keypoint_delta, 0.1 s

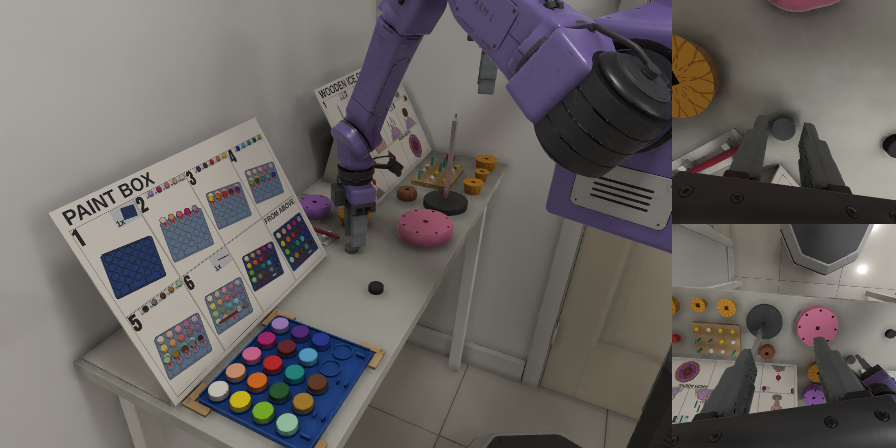R 291 246 970, 0 100 0, -23 0 -97, 60. L 36 518 850, 0 100 0, 29 0 -96, 34. Base. Camera 1335, 0 50 87, 100 0 0

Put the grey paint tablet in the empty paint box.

R500500500 L500501499500500501500499501 B500500500
